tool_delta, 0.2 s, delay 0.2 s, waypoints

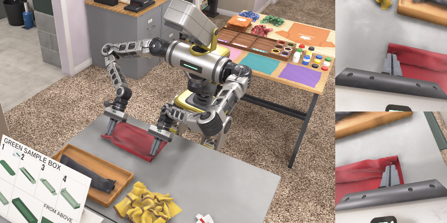R -235 1108 1306, -32 78 -54, -86 0 51, 2. L -13 1109 1175, -33 78 -53, -86 0 52, 3. Base. Camera 1952, 3 59 80, 100 -5 0

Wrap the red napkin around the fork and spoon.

R500502500499500501509 L500498500500499500508 B500500500
